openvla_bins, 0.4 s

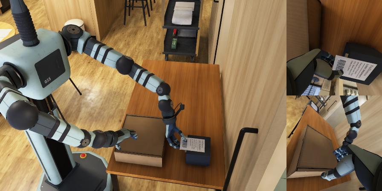R -79 207 1174, 21 62 76, 69 -64 33, 66, tips 12 0 105, 18 79 105, 3 79 105, -10 79 102. L 187 224 1254, 67 71 -21, 44 -61 -66, 26, tips 13 -20 104, 18 -58 106, 3 -59 105, -10 -59 102. Base. Camera 1869, -4 -76 -65

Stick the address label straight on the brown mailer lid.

128 128 128 128 128 128 209 128 128 128 128 128 128 128 128 128 128 128 128 128 128 128 128 128 128 35 127 124 128 128 134 128 128 133 128 128 133 128 128 128 128
